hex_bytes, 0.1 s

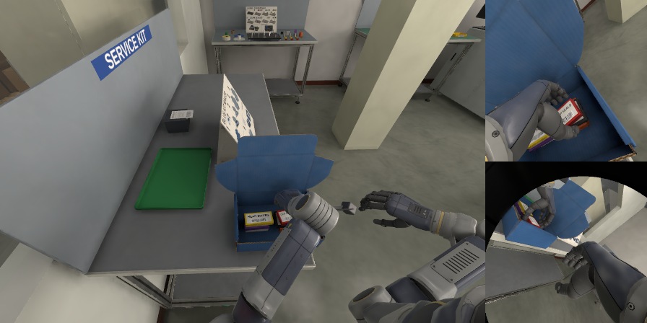R 394 537 306, -29 87 40, -69 -48 53, 44, tips 15 18 125, 21 76 126, 4 77 126, -13 77 122, -27 79 109. L 155 564 323, -1 100 1, 7 1 -100, 62, tips 15 -8 124, 21 -85 126, 4 -85 125, -13 -86 122, -27 -86 110. Base. Camera 1475, 0 71 71, 100 0 0

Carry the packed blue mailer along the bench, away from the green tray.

8008008008008008008B28008008008008008008008008008008008008008008007F97FF7B98008008005A380080080080080080080080080080080080080C815806800800800
